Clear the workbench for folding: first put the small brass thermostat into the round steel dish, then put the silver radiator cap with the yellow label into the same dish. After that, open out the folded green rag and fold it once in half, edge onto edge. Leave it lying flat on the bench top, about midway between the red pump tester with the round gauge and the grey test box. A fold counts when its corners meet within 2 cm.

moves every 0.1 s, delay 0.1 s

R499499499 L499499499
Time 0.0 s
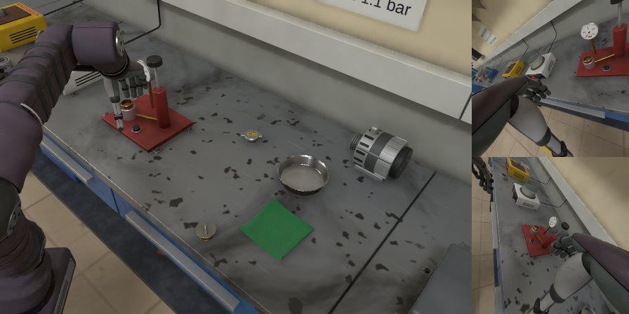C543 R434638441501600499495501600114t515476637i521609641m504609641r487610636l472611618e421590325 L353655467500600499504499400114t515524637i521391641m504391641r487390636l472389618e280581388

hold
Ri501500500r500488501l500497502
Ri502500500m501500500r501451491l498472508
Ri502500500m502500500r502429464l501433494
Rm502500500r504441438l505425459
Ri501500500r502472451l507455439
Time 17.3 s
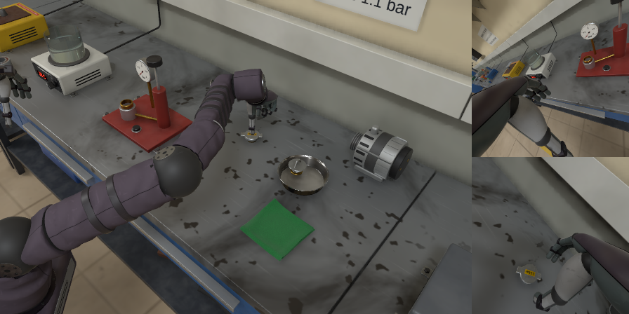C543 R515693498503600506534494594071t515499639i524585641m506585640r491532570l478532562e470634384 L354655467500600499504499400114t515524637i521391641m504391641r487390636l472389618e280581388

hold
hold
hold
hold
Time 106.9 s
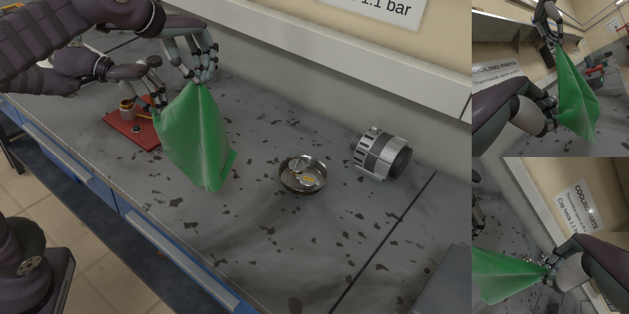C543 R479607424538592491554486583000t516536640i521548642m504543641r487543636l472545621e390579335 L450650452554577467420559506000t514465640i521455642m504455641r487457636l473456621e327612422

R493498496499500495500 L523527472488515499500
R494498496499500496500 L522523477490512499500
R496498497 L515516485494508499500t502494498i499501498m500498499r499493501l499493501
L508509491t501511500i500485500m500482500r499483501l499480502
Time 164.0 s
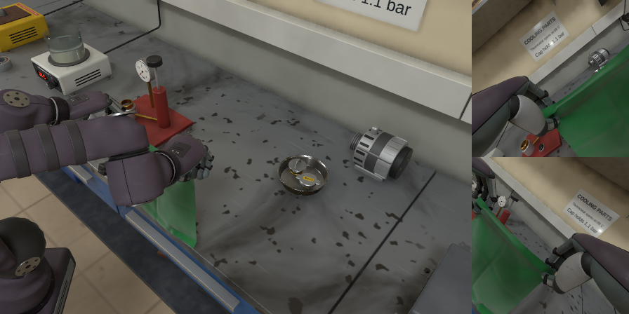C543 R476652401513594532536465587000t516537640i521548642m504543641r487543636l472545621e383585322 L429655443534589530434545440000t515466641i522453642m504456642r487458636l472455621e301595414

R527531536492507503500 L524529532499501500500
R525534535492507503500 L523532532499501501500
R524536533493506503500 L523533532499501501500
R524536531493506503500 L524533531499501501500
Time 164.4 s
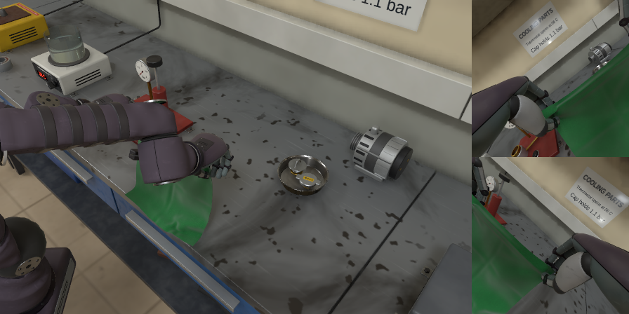C543 R485663412511597523544475586000t516537640i521548642m504543641r487543636l472545621e397579336 L438666454533590529432543440000t515466641i522453642m504456642r487458636l472455621e310604422

R525536530494506503500 L524533530499502501500
R525537530494506503500 L523533530
R525538530494506502500 L523533529499501501500
R524539530494506502500 L523534527
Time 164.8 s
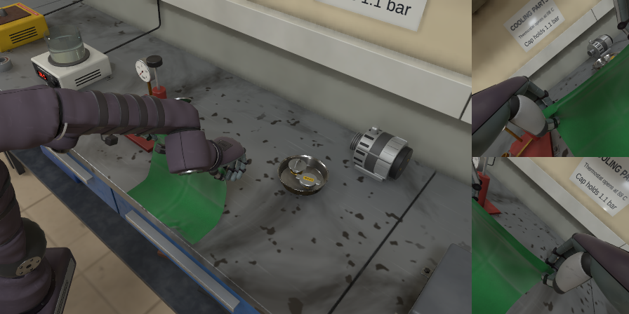C543 R493676422508599515550483585000t516537640i521548642m504543641r487543636l472545621e411578351 L446677464532591527431541441000t515466641i522453642m504456642r487458636l472455621e319615428

R523540529495506502500 L523535524499501501500
R522539529495506503500 L523535523
R522538528495505503500 L523535523500501501500
R523537528496505503500 L522536524500501500500
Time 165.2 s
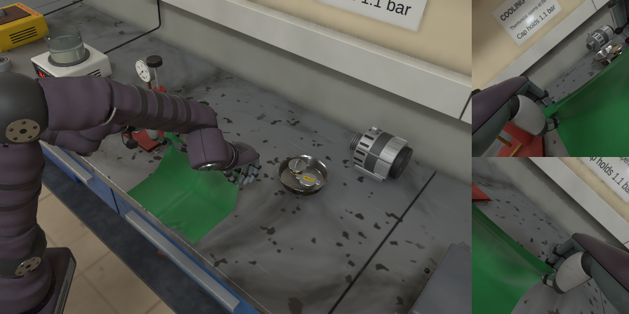C543 R501689431505600508556490582000t516537640i521548642m504543641r487543636l472545621e424582366 L454689472530592525430540441000t515466641i522453642m504456642r487458636l472455621e328626430

R525537528496504502500 L522536525499502500500
R526536529496504502500 L522534526
R524533529496504502500 L522529525500501500500
R521530527496504502500 L520525522
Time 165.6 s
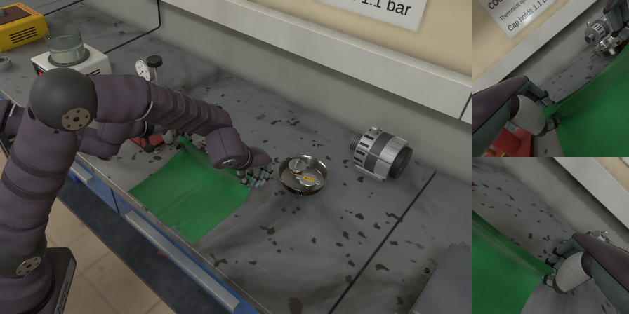C543 R510701440502600503560496580000t516537640i521548642m504543641r487543636l472545621e434589380 L462701481530592524428538442000t515466641i522453642m504456642r487458636l472455621e337638431

R518525523497503502500 L517519518
R514520518497503502500 L513514515
R509512511 L508507509
L504502504
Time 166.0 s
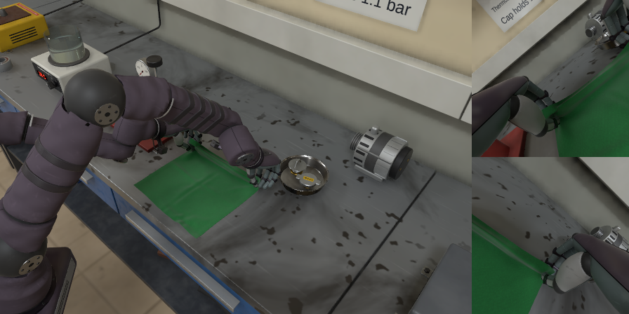C543 R515709447499600499563501578000t516537640i521548642m504543641r487543636l472545621e439596390 L467707486530592524428538442000t515466641i522453642m504456642r487458636l472455621e344646428

R501501501
hold
hold
hold
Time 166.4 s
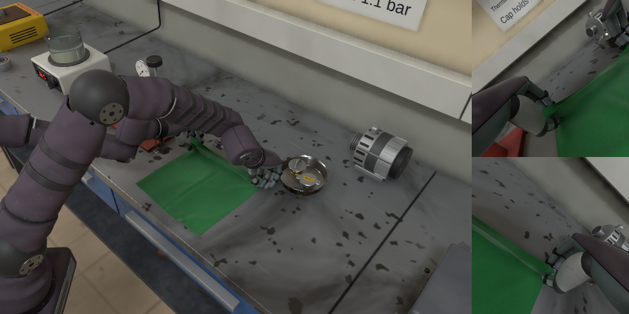C543 R516710447499600499563501578000t516537640i521548642m504543641r487543636l472545621e440597391 L468707487530592524428539442000t515466641i522453642m504456642r487458636l472455621e345647428

hold
hold
hold
R499498499
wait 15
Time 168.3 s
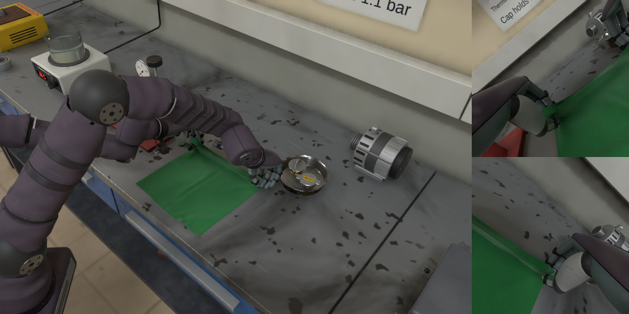C543 R516710447499600499563501578000t516537640i521548642m504543641r487543636l472545621e440597391 L468707487530592524428539442000t515466641i522453642m504456642r487458636l472455621e345647428

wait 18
R496491497501499499500 L496494497
R493484494502498498500 L493489495500499500500
R489475490503497498500 L490482492
R486470486504496497500 L488479488501498499500
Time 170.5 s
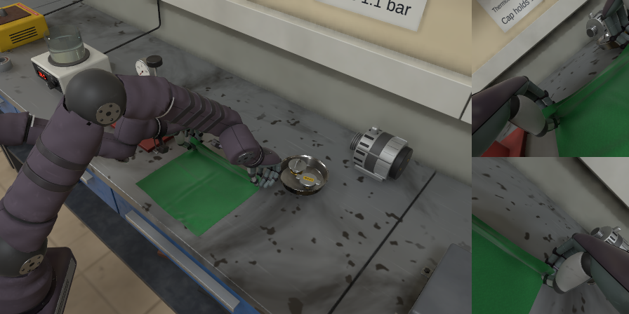C543 R514706446501600501562499579000t516537640i521548642m504543641r487543636l472545621e438594387 L466704486530592524429539442000t515466641i522453642m504456642r487458636l472455621e343644429

R483468482504496497500 L485476486501498499500
R481467479505495496500 L483475485501497499500
R476467475506494496500 L481474483502497498500
R473468471508494496500 L479476480503496497500
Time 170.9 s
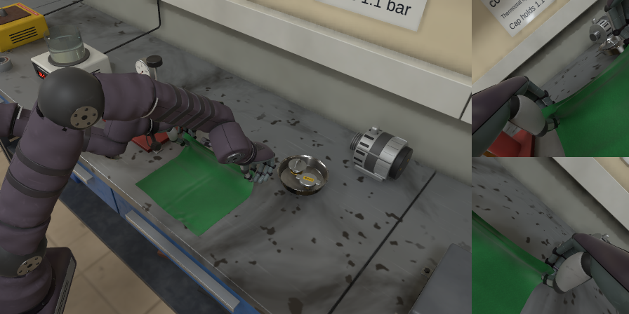C543 R509696440505600506557492582000t516537640i521548642m504543641r487543636l472545621e432587376 L462697481531591527431541440000t515466641i522453642m504456642r487458636l472455621e336636430

R470470469509493495500 L476479477504495496500
R468473468509493495500 L473482475504495496500
R467480468510492494500 L472489474504495495500e476483505
R467490468510492495500 L472496474505495495500
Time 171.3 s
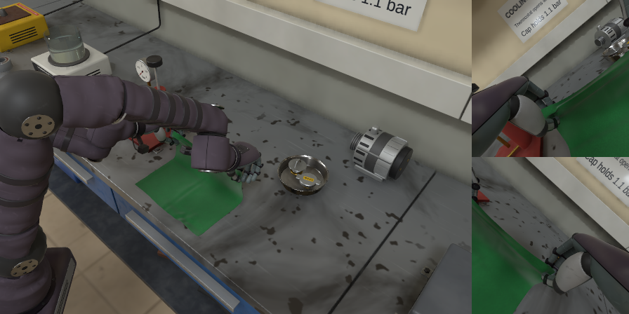C543 R499687431510598516550481585000t516537640i521548642m504543641r487543636l472545621e422581364 L453691474534588533437547438000t515466641i522453642m504456642r487458636l472455621e327630433

R467503467511492495500 L473505473506495494500
R468514467512492495500 L473512473507494493500
R469522468512492495500 L474518473508494493500
R472527469512493495500 L476522472508494493500e498508504
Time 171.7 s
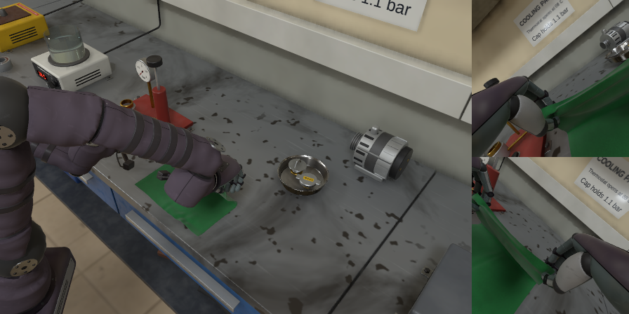C543 R488690421514595529540468586000t516537640i521548642m504543641r487543636l472545621e418579358 L445693466538583542445556438000t515466641i522453642m504456642r487458636l472455621e321630435

R474531471512494495500 L478525474508496494500e514483486
R477533472511495496500 L480525477507497494500e533458463
R480532476509495497500 L483521483506497495500e543450450
R483531479508496497500 L485518488505497496500e543462452
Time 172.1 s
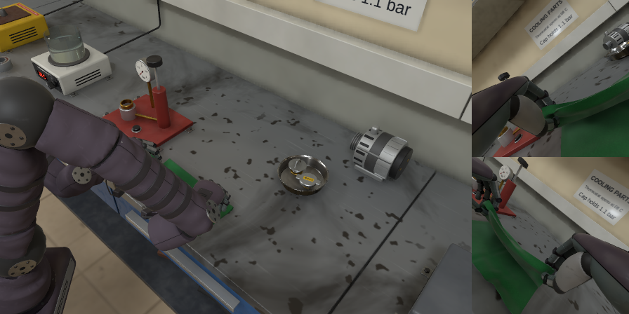C543 R480700413517590541533456583000t516537640i521548642m504543641r487543636l472545621e426583362 L439702459542576550451565441000t515466641i522453642m504456642r487458636l472455621e329621427

R486527484506496498500 L488515492504497497500e535479463
R489521488505497498500 L491514494503498498500e528490473
R493513492 L494509496e518497484
L497505497501499499500e510499491
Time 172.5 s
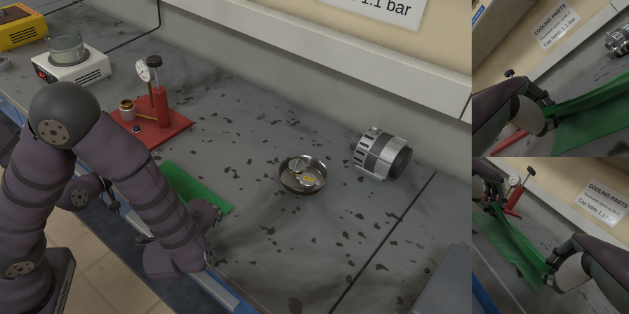C543 R477708409517587547528450582000t516537640i521548642m504543641r487543636l472545621e437589369 L436707457543573554455569443000t515466641i522453642m504456642r487458636l472455621e338616417

L498501499
hold
hold
R499499500
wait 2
R499499501 L499499499
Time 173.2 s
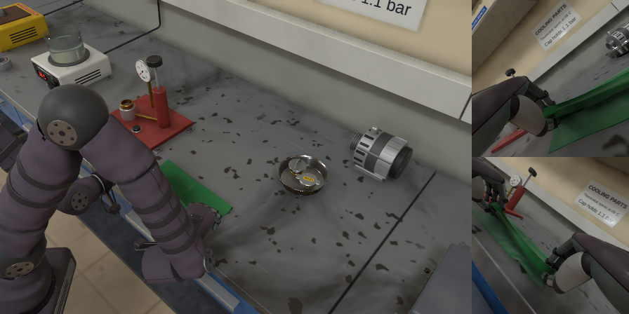C543 R476709409517586547528450582000t516537640i521548642m504543641r487543636l472545621e437589369 L435707457543572554456569443000t515466641i522453642m504456642r487458636l472455621e339616416

hold
hold
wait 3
R498500498499500501500 L497501498498500502500
R496500497496500501500t500508498i499493497m500499499r500502500l500502500 L496503496495500504500t501491497i499504497m500502498r500498500l500498500
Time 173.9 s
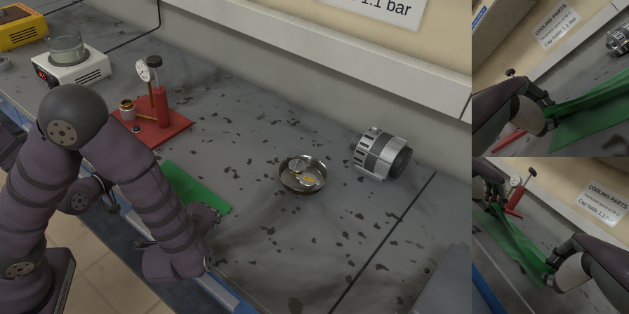C543 R476709409517586547528450582000t516537640i521548642m504543641r487543636l472545621e437589369 L435707457543572554456569443000t515466641i522453642m504456642r487458636l472455621e339615416

R496498496491500503500t500497499i500503498m500509499r500510500l500510500 L494501495491500508500t500502499i499495499m500492499r500490500l500491500
R496495495486500505500t500496500m500508499r500509500l500509500 L494498494487501510500t500501499i499497499m500494499r500491500
R497493495484501506500t500485500i500513498m501515499r500513500l501512500 L494496495484501512500t500513500i499487500m500484500r500488500l501488500
R498494495483502506500t500492501i500507500m500507501r500506500l500506500 L495496495483502513500t500506500i500494500m500494500r500494500l500493500
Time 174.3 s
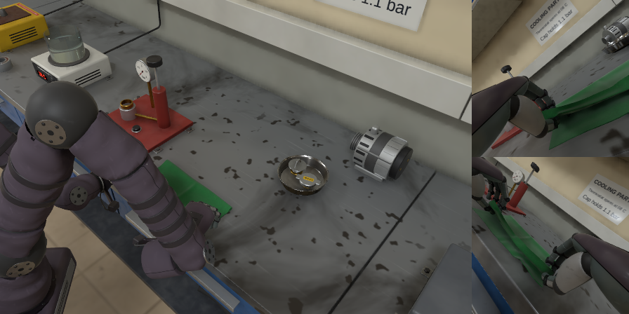C543 R475709408513591538530460586002t515534639i521550640m504550640r487551636l472554621e430585365 L433708455536581546450558436002t515467640i521449641m504449640r487449636l472447621e335611415

R497497496483502505500t500488500i500511500m500511500r500511500l500511500 L496497495482502514500t500511500i500489500m500489500r500489500l500491500
R496499496484502505500t500495500i500505501m500506501r500507500 L496497495482501514500t500504500i500496500m500497500r500494500l500494500
R495500496485502505500t500493500i500507500m500508500r500509500l500509500 L496497493482501514500t500508500i500492500m500492500r500491500l500491500
R494500494486502505500 L495499492483501514500i500496500m500496500r500495500e508483475
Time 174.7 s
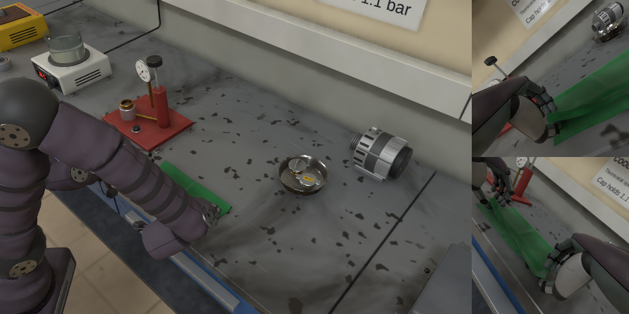C543 R474709406507598520534478592026t515521640i521563641m504562640r487563636l472565621e422581360 L432708453523593528441536427024t515477640i521438641m504438641r487438636l473436621e332605411

R493501493487501504500t500494500i500506500m500506500r500506500l500506500 L494499490483501514500t500509500i500494500m500493500r500493500l500493500
R493501492488500504500 L493499489484501513500t500506500m500496500
R493501492490500503500 L492499488487501510500t500506500i500497500m500497500l500497500
R493500493492500502500 L491499487491501507500t500502500r500499500
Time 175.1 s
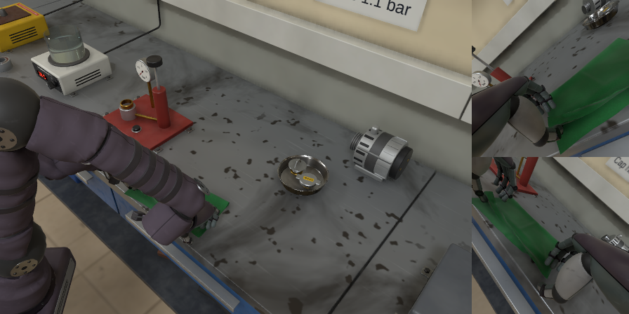C543 R471709403502600506536494593039t515515640i521569641m504569641r487570636l472572621e418580358 L429709449507599509437511423039t515485640i521432641m504431641r487431636l473429621e337600401

R494500494494500501500 L490499488494501504500t500499500i500499500l500499500
R495499496496500501500 L490499489496500503500t500499500
Le503496489
L496499495
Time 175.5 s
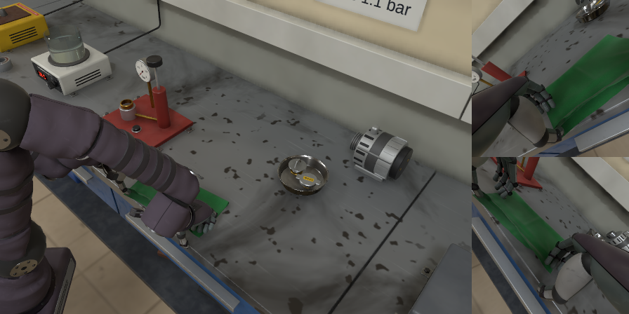C543 R470709401500600500536500593039t515515640i521569641m504569641r487570636l472572621e417579357 L426709445502600501436502424040t515486640i521431641m504431641r487430636l473428621e337597397

hold
hold
hold
hold
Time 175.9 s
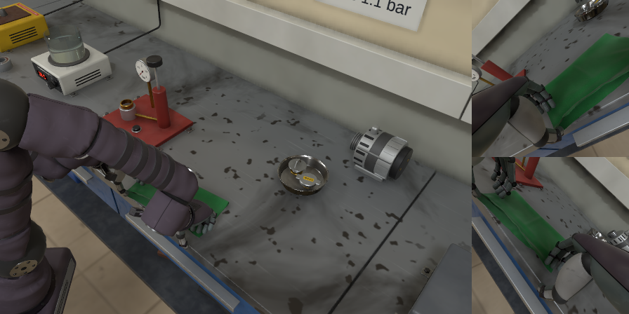C543 R469709401500600499536501593039t515515640i521569641m504569641r487570636l472572621e416579357 L425709445502600501436502423040t515486640i521431641m504431641r487430636l473427621e338597396

R499489500 L499492499
R499478502t500496500i500504500m500504500r500504500l500504500 L499483499t500502500i500497500m500497500r500497500l500497500
R500469512500503500500 L497471497
R501468524501506499500t500495500i500504500m500504500r500504500l500504500 L494464495t500505500i500495500m500495500r500495500l500495500
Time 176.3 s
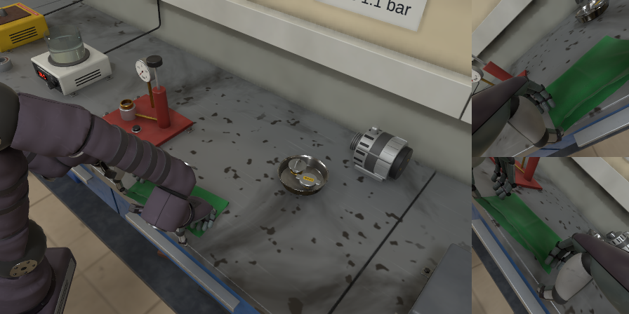C543 R469704402500600499537501593045t515512640i521572641m504572641r487573636l472575621e412578355 L425704445502600501436502423044t515487640i521428641m504428641r487428636l473425621e336595394

R503472535501509499500t500494500i500505500m500505500r500505500l500505500 L493463494r500496500l500496500
R505477542501511499500 L493466495500500501500t500505500i500496500m500495500r500495500l500495500
R505486544501512499500l500503500 L494472495t500504500i500497500
R505494543501511499500 L494477496
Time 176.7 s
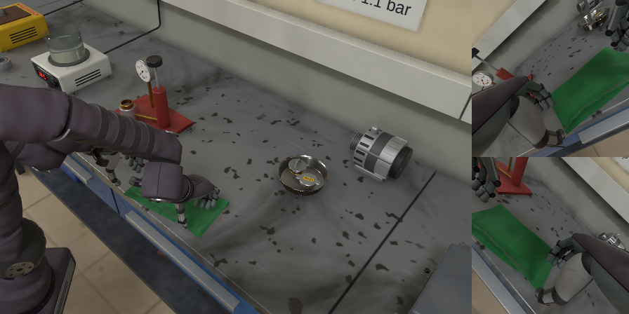C543 R471697414500600500547500588056t515506640i521577641m504577641r487578636l472580621e407577358 L424693443502600501436502423054t515492640i521424641m504423641r487422636l472420621e330590391

R504499537501510499500 L495485496
R503501530501508500500
R502500519
hold
